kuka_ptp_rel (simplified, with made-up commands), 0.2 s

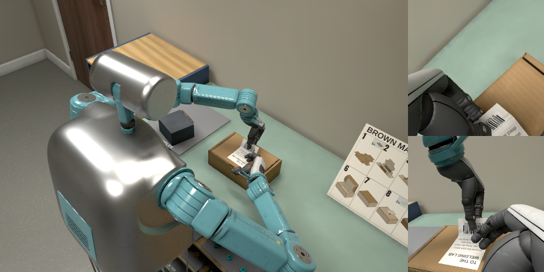R joints 42 55 -68 119 17 -20 102, 444 -69 116, 3 83 -56, 99 4 12, 62, tips 15 9 124, 21 85 125, 4 86 125. L joints 83 1 -81 61 60 -83 62, 548 -23 112, -35 -1 -94, -94 -4 35, 0, tips 15 -39 124, 21 -49 125, 4 -50 125. Torso joints 347. Base. Camera -326 -693 1146, 51 54 -67, 73 -69 0

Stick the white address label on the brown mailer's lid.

R: PTP_REL {A1 -1.48, A2 -5.17, A3 0.78, A4 -0.68, A5 -2.50, A6 -3.86, A7 -0.19}
R: GRIP(61.8)
L: PTP_REL {A1 0.02, A2 -0.07, A3 -0.01, A4 -0.07, A5 0.00, A6 -0.01, A7 0.00}
